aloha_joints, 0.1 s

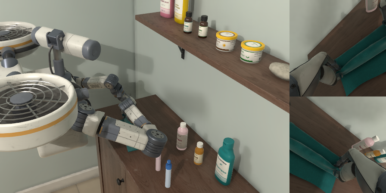R joints 66 34 -87 127 -139 97 -84, 358 -52 33, -17 2 -99, 98 -11 -17, 2, tips 14 32 124, 21 50 125, 4 50 125, -13 51 122, -29 52 109. L joints 26 50 -38 129 38 -90 46, 374 162 32, -17 2 -98, -98 12 18, 1, tips 16 -32 124, 21 -49 125, 6 -48 125, -13 -49 122, -29 -52 110. Torso joints 530. Camera -138 -1078 936, 38 77 -51, 90 -45 0
[0.454, 0.871, -0.662, 2.257, 0.671, -1.567, 0.809, 0.01, 0.016, -0.032, 0.124, 0.021, -0.049, 0.125, 0.006, -0.048, 0.125, -0.013, -0.049, 0.122, -0.029, -0.052, 0.110, 1.155, 0.592, -1.522, 2.209, -2.428, 1.687, -1.470, 0.03, 0.014, 0.032, 0.124, 0.021, 0.050, 0.125, 0.004, 0.050, 0.125, -0.013, 0.051, 0.122, -0.029, 0.052, 0.109, 0.530]

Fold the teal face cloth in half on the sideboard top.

[0.455, 0.870, -0.662, 2.257, 0.672, -1.567, 0.808, 0.38, 0.015, -0.016, 0.125, 0.021, -0.075, 0.126, 0.004, -0.075, 0.126, -0.014, -0.076, 0.122, -0.029, -0.075, 0.110, 1.156, 0.592, -1.522, 2.209, -2.428, 1.687, -1.470, 0.39, 0.015, 0.017, 0.124, 0.021, 0.077, 0.125, 0.004, 0.074, 0.125, -0.014, 0.076, 0.123, -0.029, 0.078, 0.109, 0.530]
